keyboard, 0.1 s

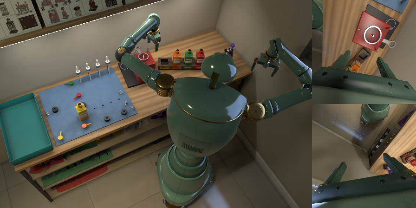R 683 1265 1086, 0 100 0, -94 0 33, 110. L 31 1346 1356, 0 100 1, -54 -1 84, 79. Base. Camera 2451, 3 83 55, 100 -4 0

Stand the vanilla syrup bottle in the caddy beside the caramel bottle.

L> a21 s16 q4 z5
